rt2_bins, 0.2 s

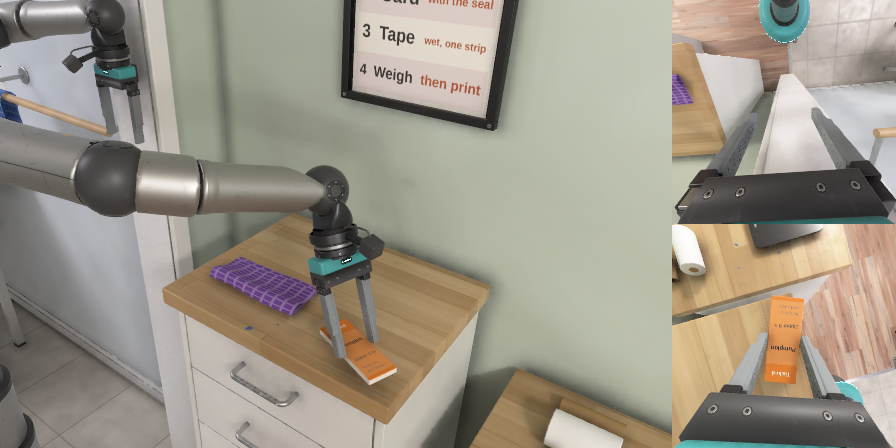R 293 -687 1074, -10 -35 -93, -93 35 -3, 48. L 399 -39 1220, 0 0 -100, 0 100 0, 80. Camera -252 -1021 1617, 72 50 -48, 58 -82 3

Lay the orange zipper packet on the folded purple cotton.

0 128 128 128 128 128 128 128 128 128 128 128 128 128 0
